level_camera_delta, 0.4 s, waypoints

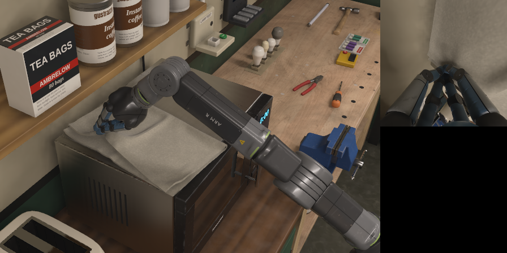R -193 759 954, -67 72 19, 30 49 -82, 0, tips 0 -7 150, 10 -3 150, -1 8 152, -6 0 152. Camera 1093, 2 62 78, 100 -3 0

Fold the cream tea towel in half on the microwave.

R498496491500500500500t500520488i472503482m501468482r530500483
